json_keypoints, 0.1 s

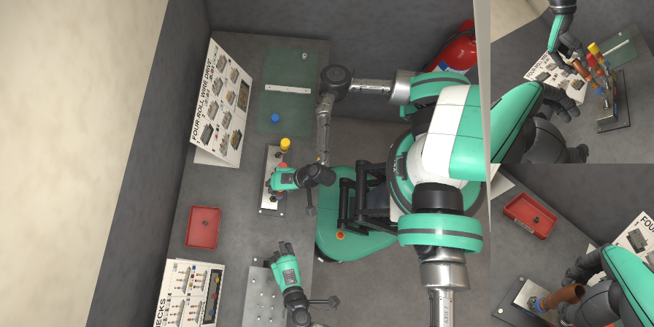R 459 99 210, 0 0 -100, 100 0 0, 18, tips 15 28 124, 25 60 125, 5 62 126, -10 41 56, -22 42 51. L 418 304 208, 14 -38 -91, -32 86 -40, 37, tips 15 -21 124, 24 -73 125, 6 -73 125, -10 -41 66, -21 -40 59. Base. Camera 493 336 1281, 8 -28 -96, -99 -13 -5
{"right": {"points": [459.0, 98.8, 329.8, 440.4, 99.2, 209.7, 478.1, 99.1, 209.8], "thumb": [15.3, 28.2, 124.2], "index": [24.6, 60.2, 124.8], "middle": [5.3, 61.6, 125.7], "ring": [-10.1, 41.4, 56.4], "little": [-21.6, 41.5, 51.0]}, "left": {"points": [400.8, 349.5, 318.1, 408.9, 328.7, 196.7, 427.0, 279.4, 220.0], "thumb": [14.7, -20.5, 124.2], "index": [24.3, -72.9, 125.3], "middle": [6.2, -73.1, 125.1], "ring": [-10.2, -40.7, 65.7], "little": [-21.0, -39.5, 59.1]}, "base": [0.0, 0.0, 0.000]}

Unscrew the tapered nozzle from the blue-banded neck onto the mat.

{"right": {"points": [458.4, 98.5, 341.4, 447.5, 98.8, 221.4, 469.6, 98.8, 221.4], "thumb": [17.3, 60.9, 110.2], "index": [21.4, 45.7, 119.0], "middle": [4.7, 43.7, 115.7], "ring": [-10.7, 43.1, 55.6], "little": [-21.1, 41.5, 50.8]}, "left": {"points": [400.9, 349.5, 317.9, 409.0, 328.6, 196.6, 427.0, 279.5, 219.8], "thumb": [14.8, -20.9, 124.1], "middle": [6.2, -72.9, 125.2], "ring": [-10.2, -40.6, 65.4], "little": [-20.8, -39.5, 59.1]}}
